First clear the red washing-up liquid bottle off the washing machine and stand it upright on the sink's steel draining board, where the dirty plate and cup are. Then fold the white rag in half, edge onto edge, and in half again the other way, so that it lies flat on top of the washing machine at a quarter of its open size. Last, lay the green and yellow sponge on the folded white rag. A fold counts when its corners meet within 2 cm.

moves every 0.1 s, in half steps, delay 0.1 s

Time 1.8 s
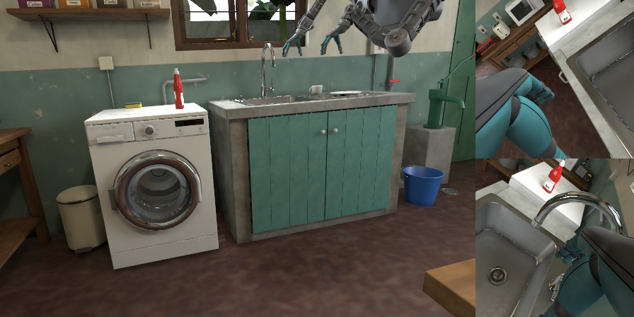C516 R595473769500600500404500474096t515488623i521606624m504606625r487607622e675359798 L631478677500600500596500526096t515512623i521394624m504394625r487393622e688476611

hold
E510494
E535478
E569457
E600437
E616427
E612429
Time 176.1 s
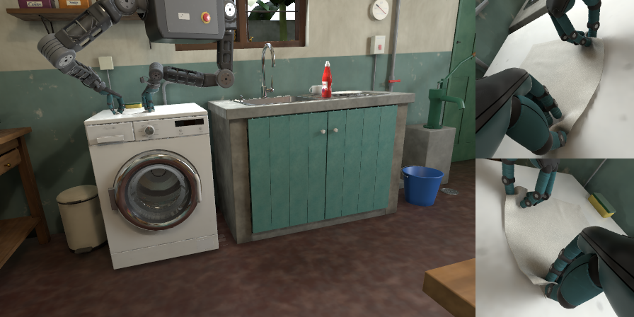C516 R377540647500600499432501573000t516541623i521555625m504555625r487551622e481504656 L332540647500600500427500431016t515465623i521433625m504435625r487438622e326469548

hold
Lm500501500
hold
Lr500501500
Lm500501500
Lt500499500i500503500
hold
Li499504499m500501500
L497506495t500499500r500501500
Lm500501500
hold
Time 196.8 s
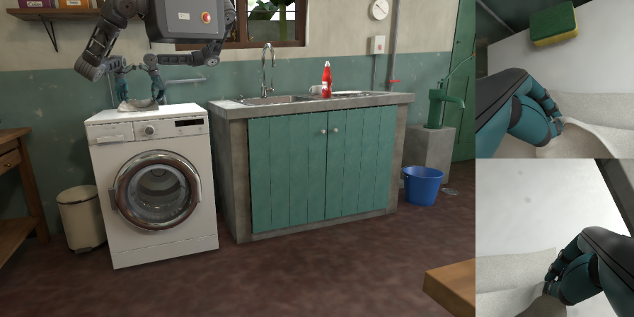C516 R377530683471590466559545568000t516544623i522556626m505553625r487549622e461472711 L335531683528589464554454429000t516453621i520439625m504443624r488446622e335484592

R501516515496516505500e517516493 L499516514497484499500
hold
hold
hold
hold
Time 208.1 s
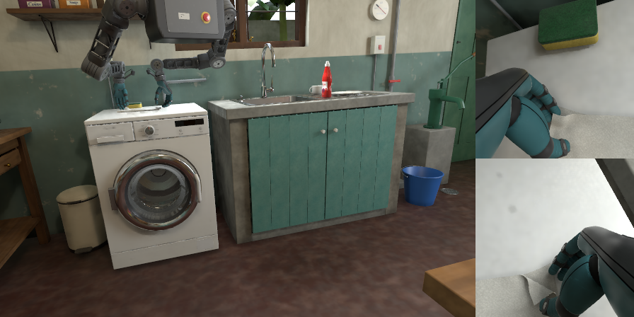C516 R383536691467588467562547562035t515522624i521571625m504571625r487571622e470474712 L328536691531588465558453434034t515478625i521429625m504429626r487428622e337483602

R511500512 L490496515
hold
hold
hold
R496484497508490493500 L502494499506504503500
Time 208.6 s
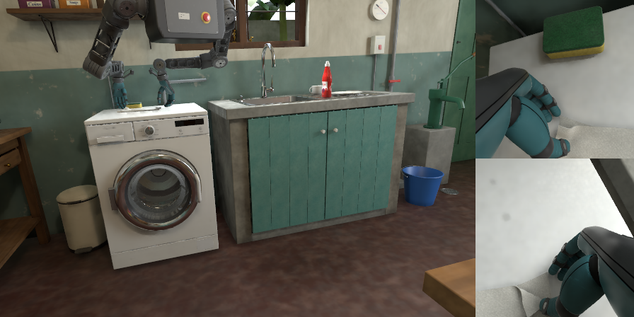C516 R384536693467588467562547562035t515522624i521571625m504571625r487571622e472474713 L327535694531588465558453434034t515478625i521429625m504429626r487428622e337482604

R494470494514478488500 L502488499512508509500
R490466490517472486500 L501486497514510513500
R491474491517472486500e455474506 L501486497516512512500
R489484492518472488500 L504492498515512510500
R486494494517470493500 L504496498514512509500
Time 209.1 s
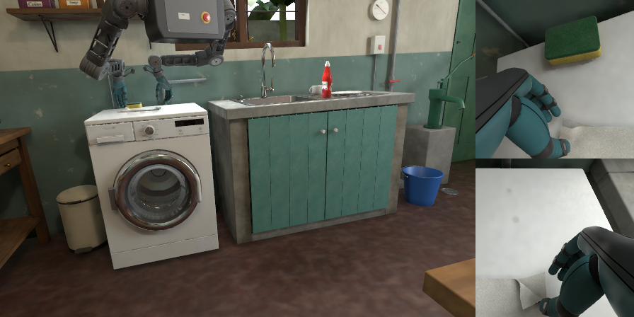C516 R383530692482595474552532579035t515522624i521571625m504571625r487571622e463469714 L327533694521594473556466425034t515478625i521429625m504429626r487428622e335483597

R486502491516470496500 L504498498515514508500
R486502494517470498500 L504500498514516506500
R485502492519470497500 L502500499514516506500e489498472
R483500493517468498500 L502500499514516506500
R481500494517468498500 L502500499514516506500
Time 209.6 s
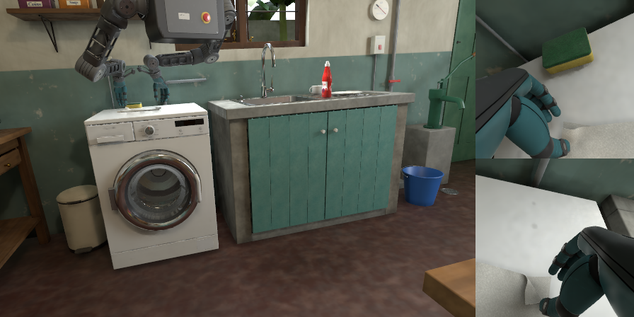C516 R380530691491599485529517594035t515522624i521571625m504571625r487571622e456466713 L327533694511598483547479414034t515478625i521429625m504428626r487428622e333484589

R482502492517470498500 L504500500512516505500
R480502493517470498500e474482498 L504500500512516505500
R481502494517470498500 L503500501514516506500
R482502496517468498500 L504500500514516506500
R486506494517468498500 L504500500514516506500
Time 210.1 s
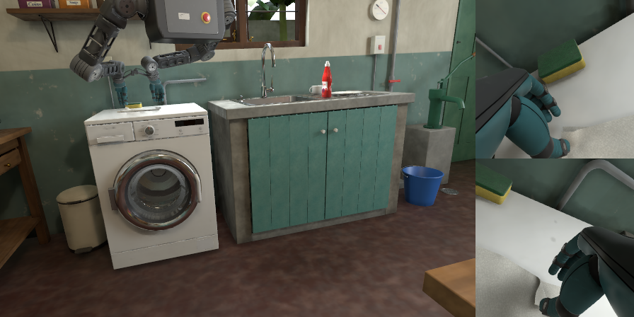C516 R375530690496600499502502600035t515522624i521571625m504571625r487571622e451462713 L328533694504600493535492407034t515478625i521429625m504428626r487428622e332484583

R484506495517468498500 L504500500514516506500
R483506493517470498500 L503502501514516506500
R485506492518470499500e483484498 L504502500514516506500
R487512493516468500500 L505504497514516504500
R489528492513468502500 L504514495514514504500
